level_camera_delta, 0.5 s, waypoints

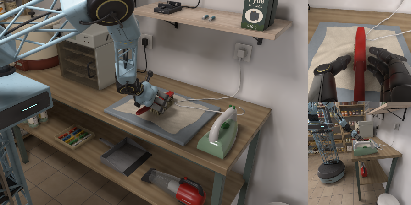R 11 695 1203, 43 68 59, 81 0 -59, 48, tips 0 -36 176, 30 35 178, 0 35 178, -30 35 178. Camera 1631, 0 50 87, 100 0 0

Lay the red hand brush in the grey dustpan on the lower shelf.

R501513502500500500498t500501500i500499500m500499500r500499500
